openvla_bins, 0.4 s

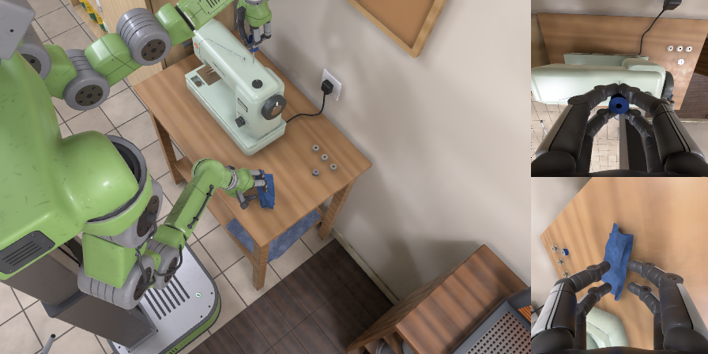R -27 36 1389, 50 18 85, -78 52 35, 24, tips 18 -20 146, 18 20 147, -18 20 147, -18 -20 146. L -33 -382 1226, -3 45 89, 62 71 -33, 0, tips 19 5 147, 18 -8 147, -18 -7 147, -18 6 146. Camera 1831, 3 -45 -89

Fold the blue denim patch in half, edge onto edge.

120 124 112 123 119 132 50 128 128 128 128 128 128 128 128 128 128 128 128 128 128 128 128 128 128 0 128 128 128 128 128 128 128 128 128 128 128 128
